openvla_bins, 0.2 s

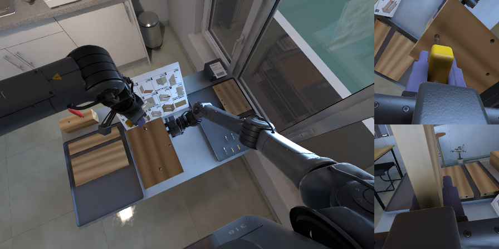R -159 47 781, -92 38 -15, -40 -87 30, 20. L -175 -16 571, 0 32 95, 77 60 -20, 26. Base. Camera 960, 0 -33 -94

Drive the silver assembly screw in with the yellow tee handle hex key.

128 128 128 128 128 128 1 128 129 128 128 102 52 0 128 128 128
